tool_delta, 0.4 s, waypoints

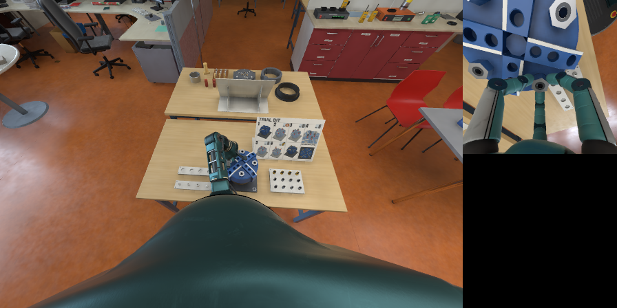R -12 764 428, 0 100 0, -90 0 -44, 25, tips 0 -20 151, 19 11 152, -17 10 152. Camera 961, 0 85 53, 100 0 0

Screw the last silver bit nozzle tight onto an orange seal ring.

R500500499500500537485t500512495i483490491m518490491
